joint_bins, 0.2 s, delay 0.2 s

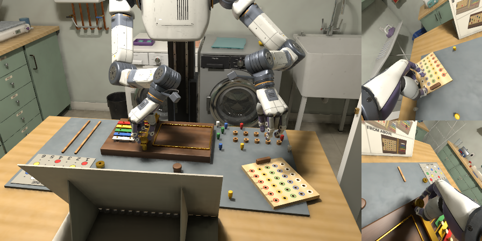R joints 31 -1 -44 84 -18 -111 91, 545 -60 933, 0 0 -100, 55 -84 0, 12, tips 16 28 124, 16 64 126, 6 45 62, -10 43 56, -22 42 51. L joints 24 46 -28 106 22 -81 54, 561 341 988, 0 0 -100, -91 -41 0, 12, tips 11 -26 124, 21 -72 125, 6 -34 78, -12 -67 121, -18 -33 68. Torso joints 840. Base. Camera 1417 181 1490, -87 -11 -48, -12 99 -2

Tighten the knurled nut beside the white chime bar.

128 128 128 128 128 128 128 50 128 124 128 128 132 128 128 128 128 128 128 128 128 128 128 128 128 128 128 128 128 128 31 128 128 128 128 128 128 128 128 128 128 128 128 128 128 128 128 128 128 128
